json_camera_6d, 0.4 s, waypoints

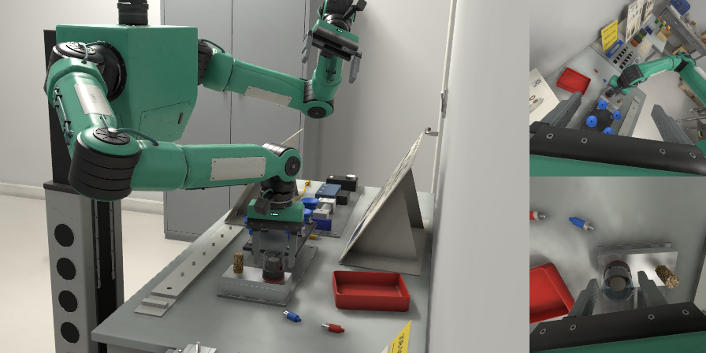R 19 172 1252, -4 96 26, -99 -8 14, 62. L 149 -252 1384, -18 78 -60, -92 -35 -19, 110. Base. Camera 575, 3 -97 -26
{"right": {"position": [0.019, 0.172, 1.252], "rotation": [-0.158, 0.254, -0.954, -0.987, -0.077, 0.143], "gripper": 0.062}, "left": {"position": [0.149, -0.252, 1.384], "rotation": [0.358, -0.515, -0.778, -0.916, -0.355, -0.187], "gripper": 0.110}, "base": [0.000, 0.000, 0.000]}

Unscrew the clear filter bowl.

{"right": {"position": [0.019, 0.176, 1.253], "rotation": [-0.158, 0.256, -0.954, -0.987, -0.070, 0.144], "gripper": 0.022}, "left": {"position": [0.149, -0.252, 1.384], "rotation": [0.358, -0.516, -0.778, -0.916, -0.354, -0.186], "gripper": 0.110}, "base": [0.000, 0.000, 0.000]}
